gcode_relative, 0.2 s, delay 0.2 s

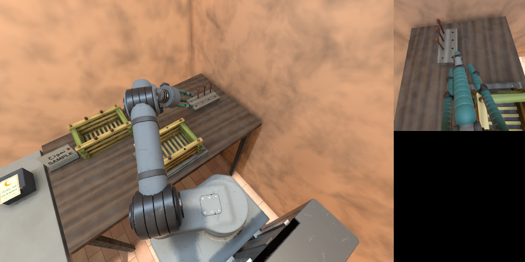R 604 -268 162, 11 -75 -65, -80 -45 39, 45. Base. Camera -1 125 858, 48 -35 -80, -59 -80 0

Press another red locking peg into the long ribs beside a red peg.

G91 G1 X27.3 Y-33.2 Z-0.7 A0.0 B-0.1 C3.8 S45.2
